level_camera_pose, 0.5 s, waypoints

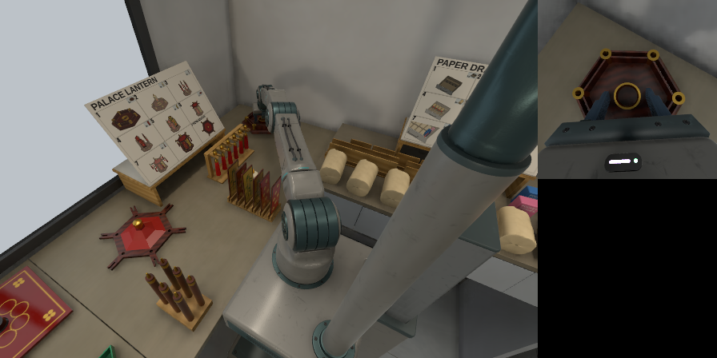R -23 681 1164, -7 85 52, 99 0 14, 64. Base. Camera 1525, 1 70 72, 100 -1 0
R494670541493585552599500514064 B500500500

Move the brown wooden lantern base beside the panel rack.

R494672541493585552599500514064
